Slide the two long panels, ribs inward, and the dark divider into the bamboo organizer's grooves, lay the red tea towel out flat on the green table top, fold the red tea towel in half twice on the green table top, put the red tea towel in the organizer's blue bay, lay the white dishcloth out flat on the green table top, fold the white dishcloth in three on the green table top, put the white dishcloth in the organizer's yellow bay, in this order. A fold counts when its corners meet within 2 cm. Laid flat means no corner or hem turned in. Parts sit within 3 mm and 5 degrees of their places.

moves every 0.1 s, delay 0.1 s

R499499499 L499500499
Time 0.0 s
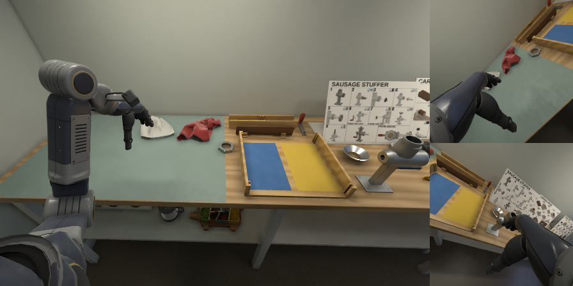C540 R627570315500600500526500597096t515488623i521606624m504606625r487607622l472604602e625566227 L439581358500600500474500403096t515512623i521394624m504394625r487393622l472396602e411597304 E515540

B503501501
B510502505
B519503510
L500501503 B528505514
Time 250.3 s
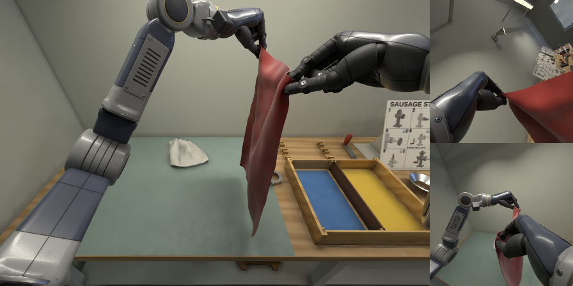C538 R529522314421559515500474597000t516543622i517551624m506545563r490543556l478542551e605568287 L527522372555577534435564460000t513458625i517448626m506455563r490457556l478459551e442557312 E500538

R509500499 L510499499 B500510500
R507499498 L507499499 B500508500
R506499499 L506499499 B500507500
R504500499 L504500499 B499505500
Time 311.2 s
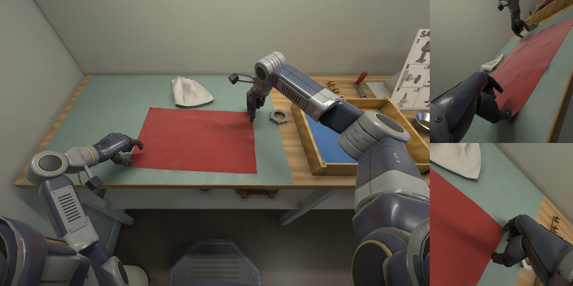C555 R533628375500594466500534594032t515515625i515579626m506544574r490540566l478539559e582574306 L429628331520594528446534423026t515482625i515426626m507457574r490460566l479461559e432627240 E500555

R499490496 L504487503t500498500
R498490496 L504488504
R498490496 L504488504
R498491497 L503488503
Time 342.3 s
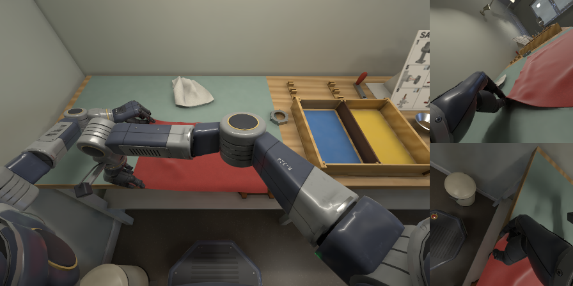C555 R435632303546588492413547516020t515522624i515571625m507543575r490540566l478539559e512572303 L434633370556579527429562466000t515458624i517449625m506455562r489457556l478458551e388586278 E500555

R502497504
R501498503
R501498502
hold
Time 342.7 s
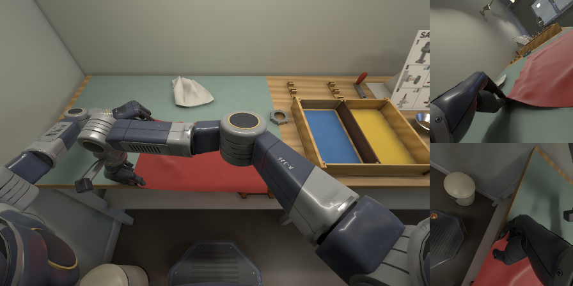C555 R435632305546588492413547516020t515522624i515571625m507543575r490540566l478539559e512571303 L434633370555579527429562466000t515458624i517449625m506455562r489457556l478458551e388586278 E500555

R501499500
hold
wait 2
R501499499500498501500
R502499500500495501500
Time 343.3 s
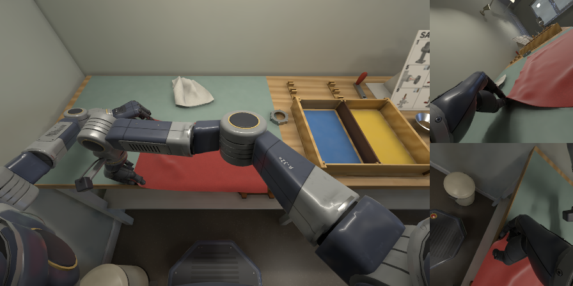C555 R435632305546588492413547515020t515522624i515571625m507543575r490540566l478539559e512571303 L434633370556579527429562466000t515458624i517449625m506455562r489457556l478458551e388586278 E500555

R502500500500491501500
R502500500500487502500
R502500501500485502500
R503500501500484502500e501498502
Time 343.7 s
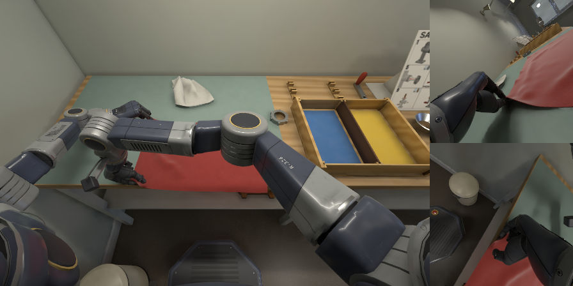C555 R435632306545590501410545498020t515522624i515571625m507543575r490540566l478539559e513572304 L434633370555579527429562466000t515458624i517449625m506455562r489457556l478458551e388586278 E500555

R502500501500484502500
R501499502500484502500
R502500502500484502500
R502500501499484502500
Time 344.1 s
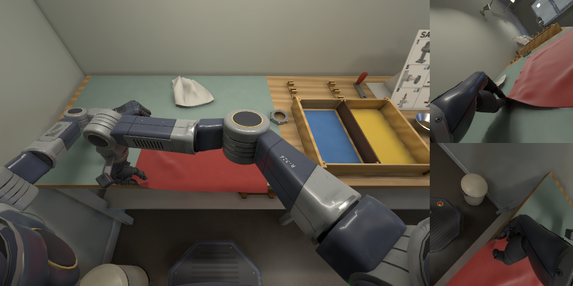C555 R435632308540591511412542476020t515522624i515571625m507543575r490540566l478539559e514572304 L434632370555579527429562466000t515458624i517449625m506455562r489457556l478458551e388586278 E500555

R502500501499485502500
R501500501499485502500
R501500502499484502500
R501500501499484502500
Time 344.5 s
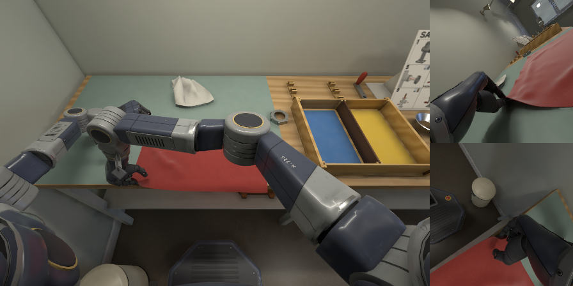C555 R435632309535592518418539457020t515522624i515571625m507543575r490540566l478539559e513573304 L434632370555579527429562466000t515458624i517449625m506455562r489457556l478458551e388586278 E500555

R501500501499484502500
R500499501499484502500
R501499502499485501500
R501500502499486501500
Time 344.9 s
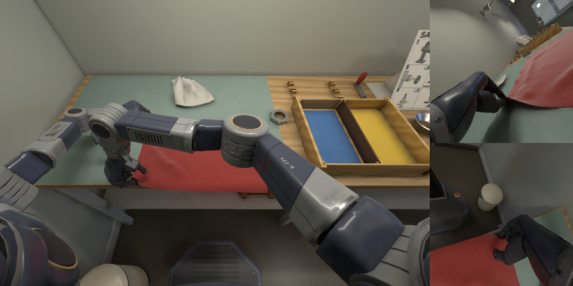C555 R434632310527593524430536438020t515522624i515571625m507543575r490540566l478539559e512573303 L434632370555579527429562466000t515458624i517449625m506455562r489457556l478458551e388586278 E500555

R501500500499489501500e496496499
R501499500499494501500
R501499500500497501500
hold
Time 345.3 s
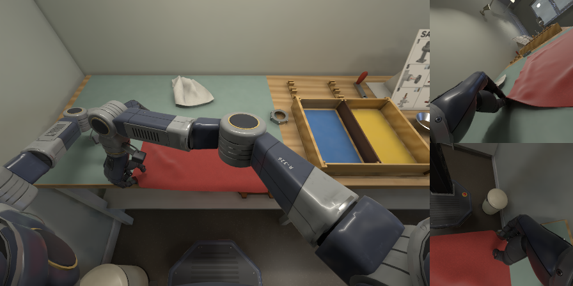C555 R434632311522594526439534428020t515522624i515571625m507543575r490540566l478539559e511572303 L434632370555579527429562466000t515458624i517449625m506455562r489457556l478458551e388586278 E500555

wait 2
Rt500502500i500499500
R501500498t501510498i501491498m500500498r500500498l500501499
R500500497t500505500i500496500m500500499r499500500l501500500
R500500497
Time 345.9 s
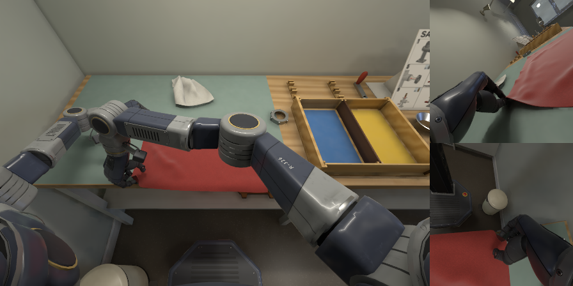C555 R434632311522594527440534428012t515528623i516567624m507543574r490540565l478539559e511572303 L434632370555579527429562466000t515458624i517449625m506455562r489457556l478458551e388586278 E500555

R500500498t500501501i500500501m500500501r500500501l500500501
R500501498t500503501i500497501
Rt500504500
R500500498t500505500i500496500
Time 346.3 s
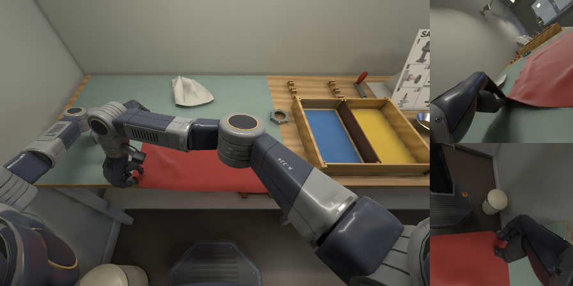C555 R433633310522594527440534428009t515530625i515566626m507543574r490540566l478539560e511572302 L434632370556579527429562466000t515458624i517449625m506455562r489457556l478458551e388586278 E500555

R500501497t500505500i500494500
R500501497t500504500i500494500
R500500497t500505500i501494500
Rt500505500i501494500
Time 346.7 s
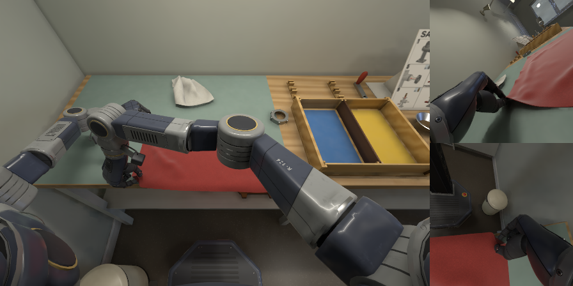C555 R433633310522594527440534428001t515535625i516559626m507543574r490540566l478539560e510572302 L434632370556579527429562466000t515458624i517449625m506455562r489457556l478458551e388586278 E500555

R501500498t500505500i501494500
Rt500505500i501494500
Rt500506500i501493499
Rt500507500i501492498
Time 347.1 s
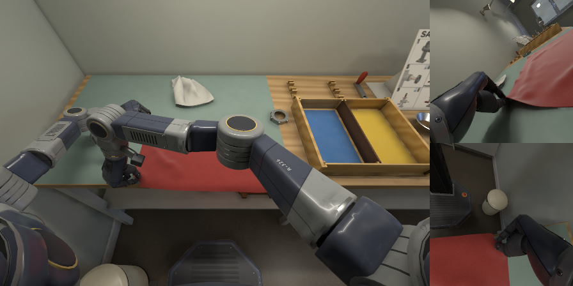C555 R433633309522594527440534428000t515539625i517554626m507543574r490540566l478539560e510573302 L434632370555579527429562466000t515458624i517449625m506455562r489457556l478458551e388586278 E500555

Rt500507499
Rt501512495i502488496m500500499r500500499l501500499
Rt502526490i504475489m500500497r500500497l501500497
R502498499500501500500t504537482i507466481 L502498499
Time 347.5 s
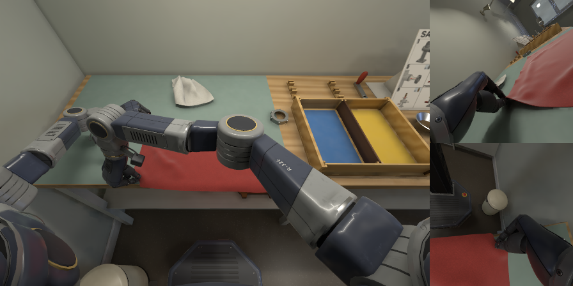C555 R433633309522594527440534428000t515540626i517551626m507543574r490540566l479539559e510573302 L434632370556579527429562466000t515458624i517449625m506455562r489457556l478458551e388586278 E500555

R503496498501502501500t504538482i506467480m500500497r500500497l501500497 L503496499501500501500
R505492498502503502500m500500497r500500497l501500498 L505492498501501503500
R508489497503505503500m500500497l500500498 L508488498502501504500e499499498
R510486497503506504500m500500497r500500497l500500498 L511486499502502504500e501503498
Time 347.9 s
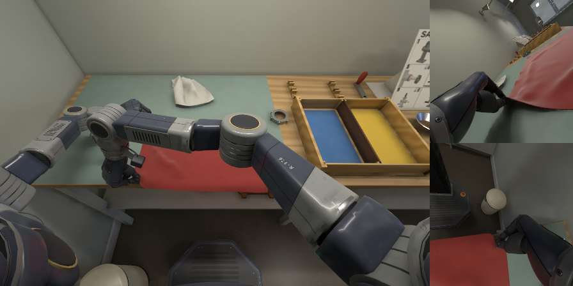C555 R434631309521594527436534431000t514542625i517550625m507543569r490540562l479539555e515572305 L435630370553580527427560467000t515458624i517449625m506455562r489457556l478458551e387585277 E500555

R511485497503507505500m500500497l500500498 L512485499502502505500
R511485498504507505500m500500497r500501497l500501498 L512484499503502505500e500500500
R511484498504507504500m500500497l500501498 L511484499503502505500
R511485497504507504500m500500497r500501498 L511485499502502505500
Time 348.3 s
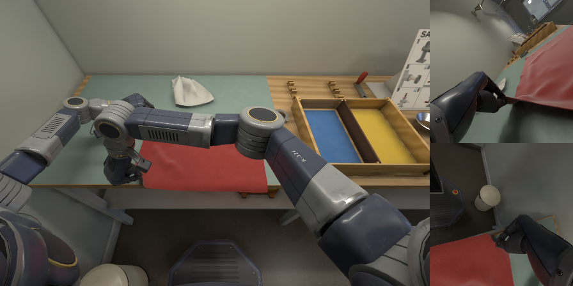C555 R439624308517594531426533441000t514543625i517550625m507544565r490541558l479540553e524572309 L440623370548583529421555473000t515458624i517449625m506455562r489457556l478458551e386585276 E500555

R511486497503507504500m500501498r500501498l500501499 L511485499502502505500
R510489497503506503500l500501499 L510487499502502504500
R507492498502504502500m500501499r499501499 L507491499502501503500
R504495498r499501499l500501499 L505494499
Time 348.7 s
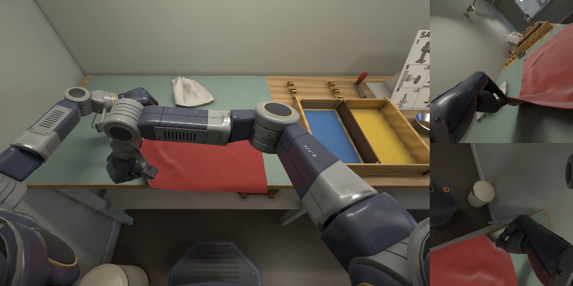C555 R442620307515593534420532449000t514543625i517550625m507544563r490542557l478541551e530572311 L443619371544585530417551476000t514458624i517449625m506455562r489457556l478458551e385582277 E500555

R502498498500500501500
Rr500501499
hold
R501499499
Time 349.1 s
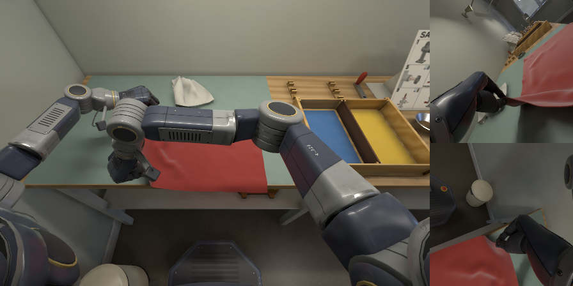C555 R442619307515593534419531449000t514543625i517550625m507545563r490543556l478542551e531572312 L444618371543585530417550476000t514458624i517449625m506455562r489457556l478458551e385581277 E500555

hold
R503497499501501501500 L503497499500501501500
R506494499502503501500 L506494499501501503500
R512489498502505503500 L511490499502501505500
R517485497503506505500 L516487498502502506500
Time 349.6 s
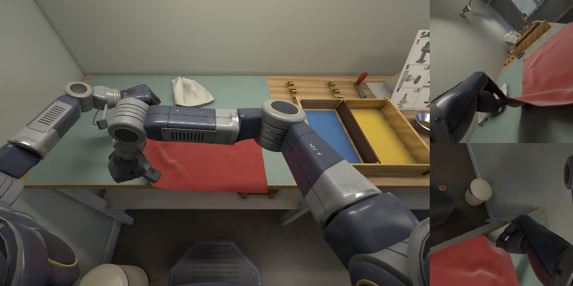C555 R446616307513593535416529455000t514543625i517550625m507545563r490543556l478542551e534571312 L447615371539587531414547479000t514458624i517449625m506455562r489457556l478458551e385579278 E500555

R520483496504507505500e523495506 L520484498503503507500
R521482497504508505500 L521483499503503508500
R520482497504508506500 L520483499503503508500
R520483496504508506500 L519483499503503507500
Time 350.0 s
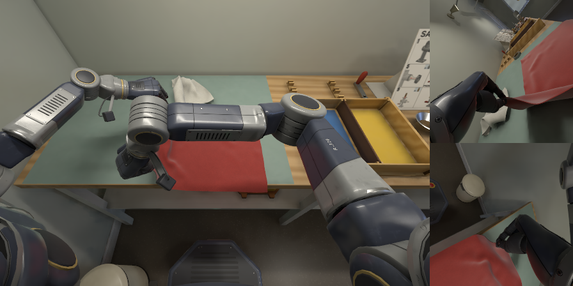C555 R453608306510591539410525465000t514543625i517550625m507545563r490543556l478542551e544569314 L454608371531589533409538484000t514457624i517449625m506455562r489457556l478458551e384572282 E500555

R520484495504508505500 L520484498503503507500e502478511
R520484496504508505500 L521484498503502508500
R521484497504507505500 L521484498504502508500
R522485497504507506500 L522484499503503508500
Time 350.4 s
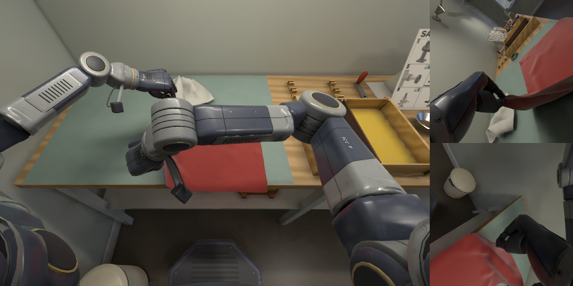C555 R463600305507589545404518479000t514543625i517549625m507545563r490543556l478542551e553568315 L463601370521591537404526490000t513457624i517449625m506455562r489457556l478458551e385561287 E500555

R522486497504507506500e522497498 L523485499503503508500
R522487497503507506500 L524486499503503508500
R523488497503507505500 L524488499503503509500t506469484
R523489498503506505500 L524489498503503509500e516473515
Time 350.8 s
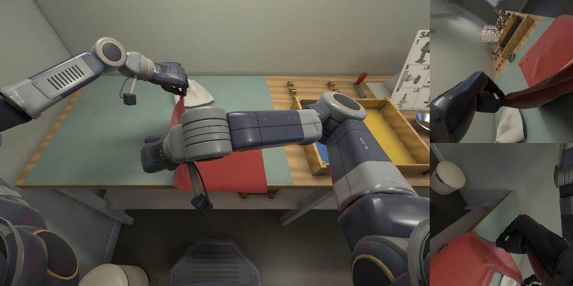C555 R472595304503587549401509490000t514543625i517549625m507545563r490543556l478542551e563569314 L473596371511591540401514496000t513457624i517449626m506455562r489457556l478458551e390552293 E500555

R523490498504506506500 L524489497503503508500
R524491498504507506500e525502493 L524491497503503508500
R524494497503506506500 L524495498503502508500
R524499497502504506500 L524498498503502507500
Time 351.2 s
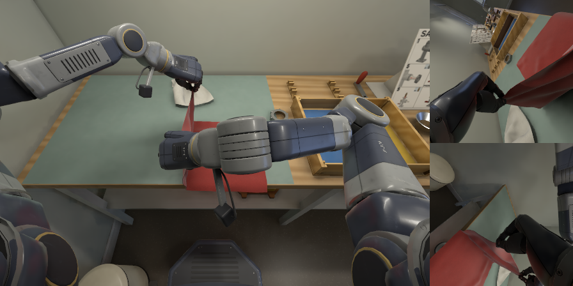C555 R481592304500585552400501498000t514543625i517549625m507545563r490543556l478542551e574570310 L482593370502590543400503499000t513457624i517449626m506455562r489457556l478458551e398541299 E500555

R524503498501502505500 L524502498502501506500
R523506499500501505500i506468481 L523505499500500505500
R523510498500500506500 L523508499500500504500e522494513
R523512499500500506500 L522510497501500504500
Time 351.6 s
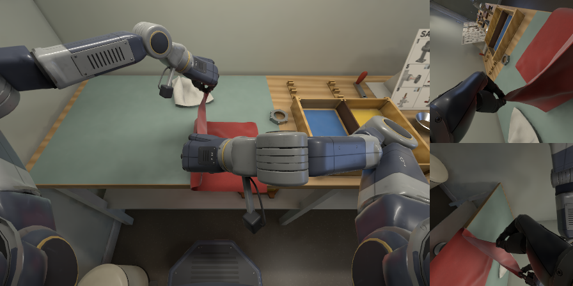C555 R491595304494584553400492500000t514543625i517549625m507545563r490543556l478542551e590579299 L492595370496590544400495500000t513456624i517449626m506455562r489457556l478458551e407537304 E500555

R523512498500500505500 L522510497501500504500
R523511497500500505500e539516449 L522511498500500504500
R522511498500500506500 L521512499500500504500
R521511499500500506500 L520512498500500503500e523499509
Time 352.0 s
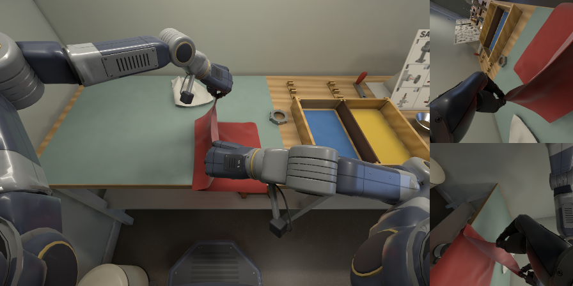C555 R501600303486583553401484500000t514543625i517549625m507545563r490543556l478542551e606587276 L501601370490589544401489501000t513456624i517449626m506455562r489457556l478458551e416536309 E500555

R516509499500500504500 L515509498500500502500
R510506499500500502500 L510505498501500502500
R504503499500500501500 L504502499
L501500499500500500500
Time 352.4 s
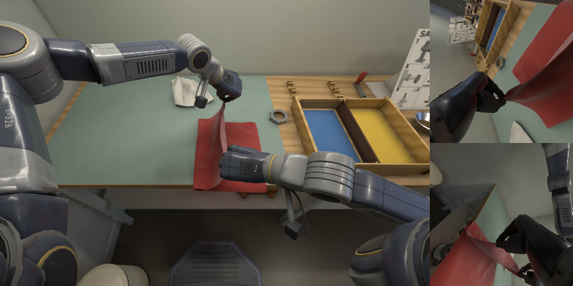C555 R506603303482583554402479500000t514543625i517549625m507545563r490543556l478542551e613588262 L506603370488589544401486500000t513456624i517449626m506455562r489457556l478458551e422535311 E500555

hold
hold
hold
hold
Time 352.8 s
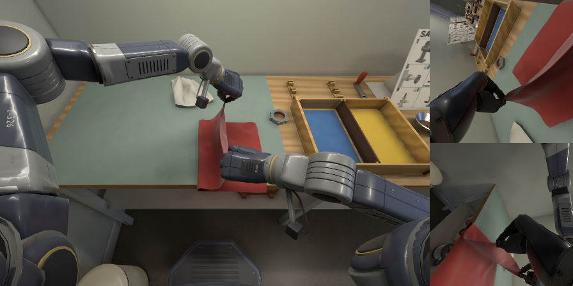C555 R506603303483583553402480500000t514543625i517549625m507545563r490543556l478542551e613588262 L506603370488589544401486500000t513456624i517449626m506455562r489457556l478458551e422535311 E500555

R499500499 L498499499
R498500499 L497500499
hold
hold
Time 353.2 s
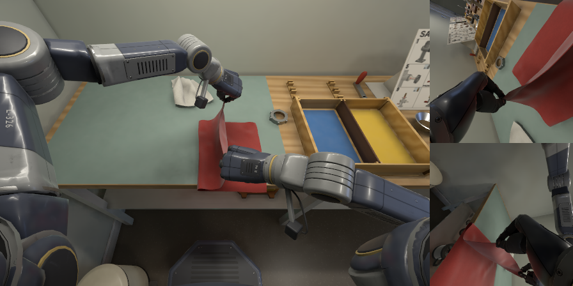C555 R506603303483583553402480500000t514543625i517549625m507545563r490543556l478542551e613588262 L506604370488589544401486500000t513456624i517449626m506455562r489457556l478458551e422536311 E500555

hold
R502501499500500501500 L502500499
R505503499 L504502499500500501500
R509506498500501501500 L507505498500500502500
R512508499500501502500 L510506498500500502500
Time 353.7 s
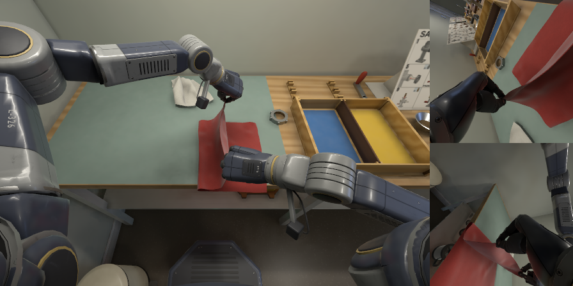C555 R508604303482583554402479500000t514543625i517549625m507545563r490543556l478542551e615587256 L507605370487589544401485501000t513456624i517449626m506455562r489457556l478458551e424536312 E500555

R513509499500500503500 L512507498500500502500
R514510498 L512508499501500502500
R514510498500499502500 L512508499501500502500
R514509498500499502500 L512509498500500502500
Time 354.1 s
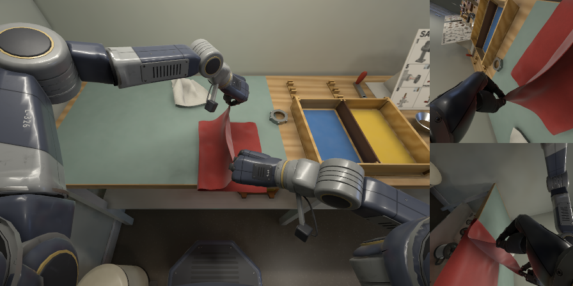C555 R513609303479582554403476500000t514543625i517549625m507545563r490543556l478542551e619580243 L512608370484588544402482501000t513456624i517449626m506455562r489457556l478458551e430538314 E500555

R514509498500500502500 L512509498500500502500e518502503
R514509499500500503500 L512509498501500502500
R515508499500500503500 L513508499501500502500
R515509499 L512509498500500502500
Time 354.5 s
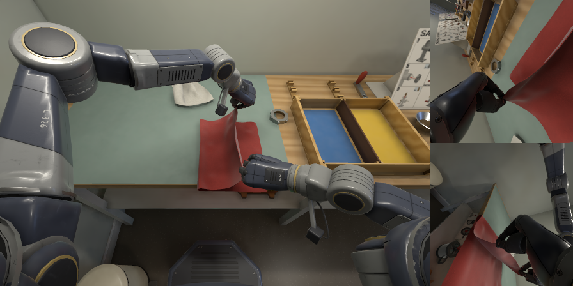C555 R520612303476581553404472500000t513543625i517549625m507545563r490543556l478542551e623565236 L518612369481588544402479501000t513456624i517449626m506455562r489457556l478458551e438538315 E500555

R514511499500501502500 L511510498500500502500
R513511498500500503500 L511510498500500503500
R513511497500499503500 L511510498500500503500
R512511497500500503500e486523470 L511510498501500503500
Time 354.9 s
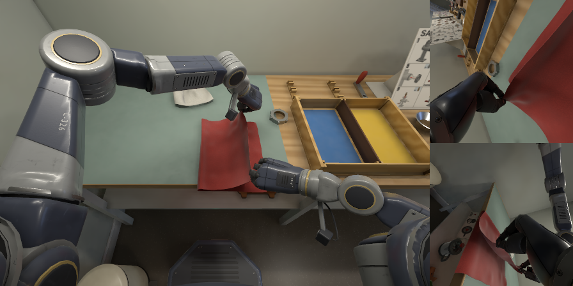C555 R527617303473580554405468500000t513543625i517549625m507545563r490543556l478542551e620571223 L523617369478587544403475501000t512456624i517449626m506455562r489457556l478458551e445541316 E500555

R511512497500500504500e489513478 L510512498501500503500
R511513497500499504500e496500489 L510513498500500503500
R510513499500499503500e501493498 L510513498500500503500
R510514499500500503500e503493502 L509513498501500503500
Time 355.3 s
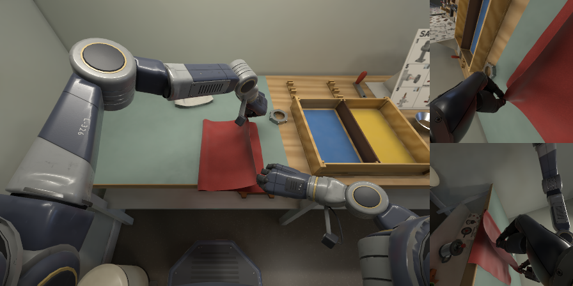C555 R533624302468578553407462500000t513543625i517549625m507545563r490543556l478542551e617574217 L529624368473586544405470501000t512456624i517449626m506455562r489457556l478458551e453545316 E500555

R508515499500500503500e502497502 L508513499501500502500
R506513499500500503500e501500502 L506512498500500502500
R504509498 L504508498500500502500
R502506498500500501500e500502501 L502506498
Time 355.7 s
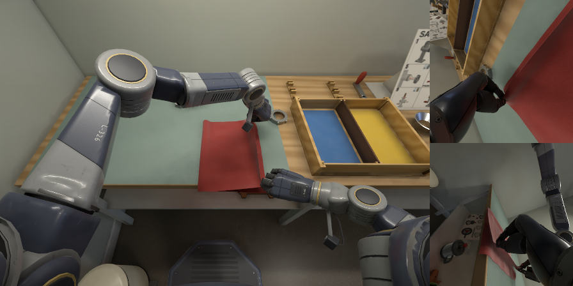C555 R536630302465577553409458500000t513543625i517549625m507545563r490543556l478542551e617573216 L532629368470585544406466501000t512456624i517449626m506455562r489457556l478458551e458549315 E500555

R500503499 L501502499
hold
hold
hold
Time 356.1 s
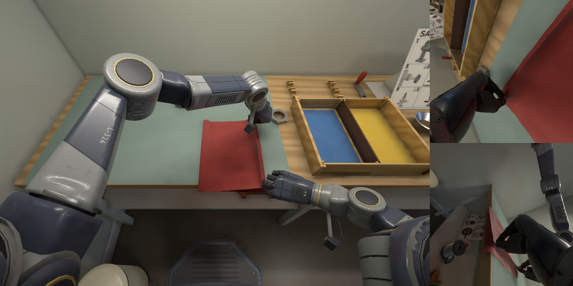C555 R536630302464577553409458500000t513543625i517549625m507545563r490543556l478542551e617573217 L532630368470585544406466501000t512456624i517449626m506455562r489457556l478458551e459549315 E500555

R499499498500500501500e501499501 L499500499500500501500
R500500498500500502500e501499501 L500500499501500502500
R501502498500500504500e500500502 L502501499501500504500
R502503499500500507500e500501503 L502501499501500505500
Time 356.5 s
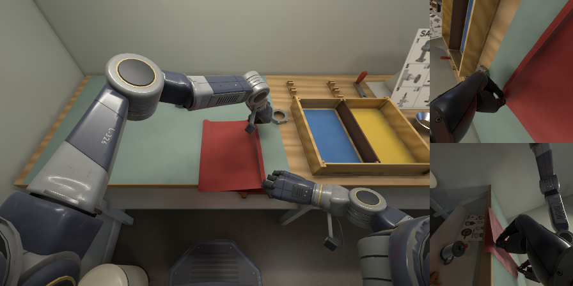C555 R536631301462575553411455500000t513543625i517549625m507545563r490543556l478542551e617573217 L533630368467583545407463500000t512456624i517449626m506455562r489457556l478458551e462550315 E500555

R502504499500500508500e500503503 L502502498501500505500
R502503499500500508500e499505502 L502502498501500505500
R502503499500500508500e499507501 L501502499501500506500
R502504499500500507500e498507501 L502502499501501506500
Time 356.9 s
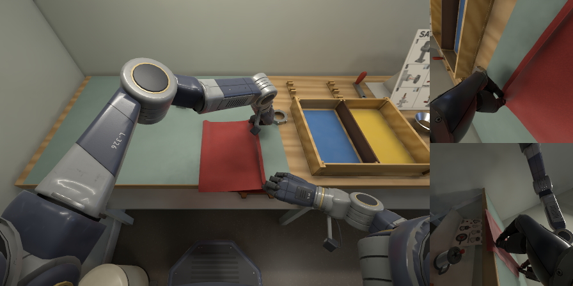C555 R537632301452570553417444500000t513543625i517549625m507545563r490543556l478542551e617575218 L534631368460580546410455500000t512456623i517449626m506455562r489457556l478458551e467551313 E500555

R502503499500500507500e498508501 L502502498501501506500
R502503499500500508500e498509501 L502501498501500506500
R502504499500500508500 L501501498501500506500
R502503500500500507500 L501501498501500505500
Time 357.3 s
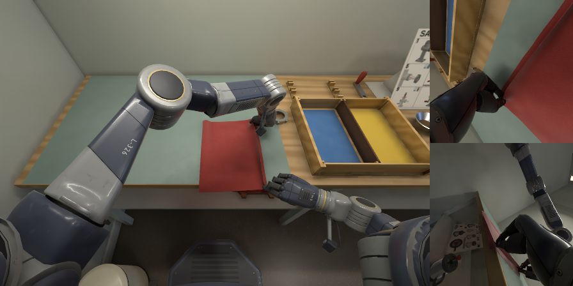C555 R538634301444563553425433500000t513543625i517549625m507545563r490543556l478542551e615579217 L535632368453575547415447500000t512456623i517449626m506455562r489457556l478458551e473553311 E500555

R501502500500499505500 L501501499501500504500
R500501500500499503500 L500501499
hold
L499499499
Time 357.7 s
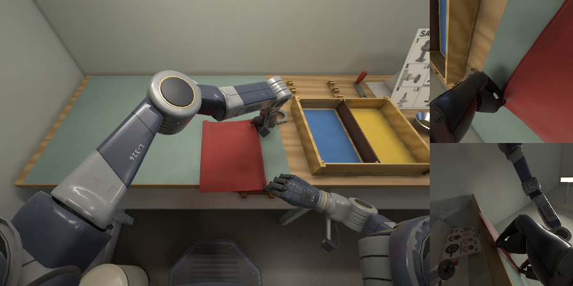C555 R538634302441561553428431499000t513543625i517549625m507545563r490543556l478542551e614581218 L535633368451573547417444500000t512456623i517449626m506455562r489457556l478458551e476554310 E500555

hold
R499500499
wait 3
R498500498500500499500 L498499498
L498499497
R498499497500500499500 L497499496
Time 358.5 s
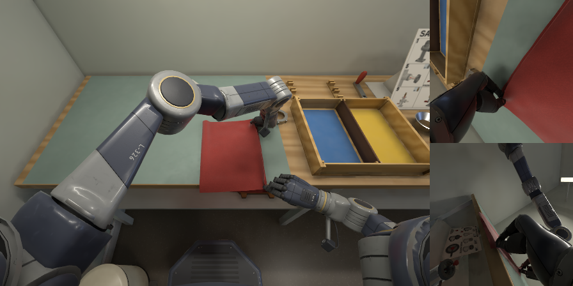C555 R538634301441561553427431499000t513543625i517549625m507545563r490543556l478542551e614581218 L535632368451573547417444500000t512456623i517449626m506455562r489457556l478458551e476553310 E500555

R498499497500500498500e502495502 L497500496500501499500
R498499497500500498500 L497500496
L498499497
R499500498500500499500
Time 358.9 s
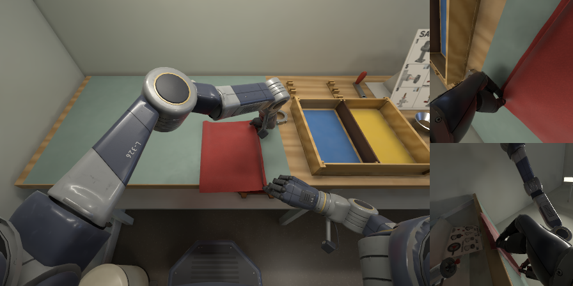C555 R538635301443563553426433499000t513543625i517549625m507545563r490543556l478542551e615580218 L534633367452574548416445501000t512456623i517449626m506455562r489457556l478458551e474553311 E500555

hold
hold
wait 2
R498499499t505534484i506469482 L498499499t507471485
Rt504526488i504477487m500500503r500499502l500499501 L497498499t506478490i505524488m500501503r500500502l500501501
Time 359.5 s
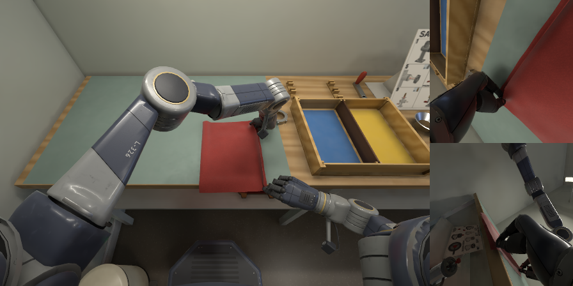C555 R538635300443563553425433499000t513543625i517549625m507545563r490543556l478542551e615579217 L534633366452574548416445501000t512456623i517449626m506455562r489457556l478458551e474553311 E500555

R497498499500501499500t503506496i500499498m500499506r500498506l501498506 L496497499t504497498i501504498m500502507r500501504l501501503
R497497499500501498500t502499499i499503501m500499510r500498509 L496496498t503505501i500497500m500501507r500501506l501502507
R498497498500500497500t503489500i498513501m500499508l501498507 L497496498500500499500t504515501i498486500m500501508l500501504
R500497498500499496500t504494500i499508501m500500505r500500504 L498496499500500498500t505508501i499495499m500500506
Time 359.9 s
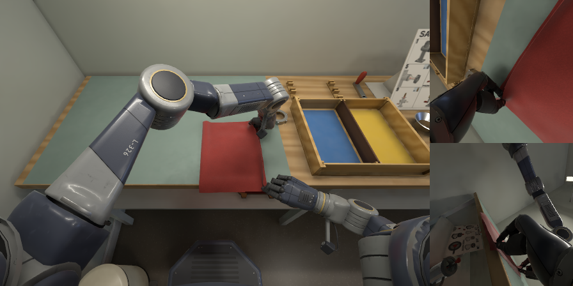C555 R537634300445564553424435500000t512540625i516553626m507543571r490541563l479540556e615578217 L533632366452574548416445501000t512460624i517445626m507457569r490459561l479460556e472551311 E500555

R503498498499499496500t502488499i498513499r500500502 L502497498501500496500t502511500i498491499m500500503r500500502l500500502
R505498497498499495500t500498500i500502500 L506498498502500495500t500503500i500498500m500499501
R506498497497498495500t499496500i499504500e504489502 L507498498501501495500t499503500i499497500r500500502
R506498497497498495500i500501500 L507497498501501494500i500499500l500500501
